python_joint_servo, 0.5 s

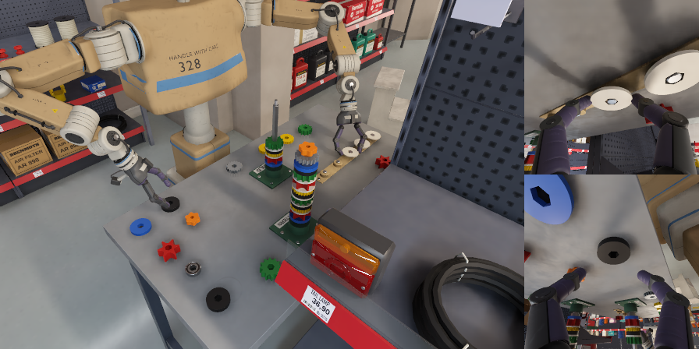R joints 98 90 -128 133 -38 -10 -22, 271 -321 58, 28 41 -87, -81 59 1, 74, tips 0 -45 146, 0 46 147. L joints 89 45 -122 83 -27 0 7, 522 303 24, 41 -28 -87, 55 84 -1, 55, tips 0 36 146, 0 -36 146. Torso joints 584. Base. Camera 987 -646 754, -53 55 -65, 71 70 1
right.servo_j([1.706, 1.568, -2.230, 2.328, -0.656, -0.176, -0.391])
right.gripper.move(0.074)
right.move_thumb(0.000, -0.045, 0.146)
right.move_index(0.000, 0.046, 0.147)
left.servo_j([1.555, 0.786, -2.134, 1.456, -0.471, -0.006, 0.122])
left.gripper.move(0.055)
left.move_thumb(0.000, 0.036, 0.146)
left.move_index(0.000, -0.036, 0.146)
torso.move(0.584)
base.move(0.000, 0.000, 0.000)

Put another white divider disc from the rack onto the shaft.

right.move_index(0.000, 0.045, 0.147)
left.servo_j([1.568, 0.791, -2.132, 1.464, -0.484, -0.003, 0.125])
left.gripper.move(0.040)
left.move_thumb(0.000, 0.026, 0.144)
left.move_index(0.000, -0.022, 0.144)
